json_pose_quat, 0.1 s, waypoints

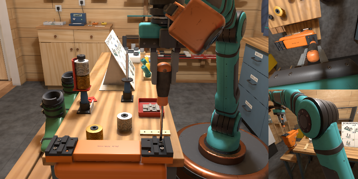R 833 -177 1113, 2 2 -100, -38 92 1, 31. Camera 1338 -55 1292, -87 -33 -37, -36 93 1
{"arm": {"position": [0.833, -0.177, 1.113], "rotation": [0.011, -0.194, 0.981, 0.005], "gripper": 0.031}}

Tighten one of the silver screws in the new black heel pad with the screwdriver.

{"arm": {"position": [0.831, -0.179, 1.109], "rotation": [0.007, 0.207, 0.978, -0.002], "gripper": 0.021}}
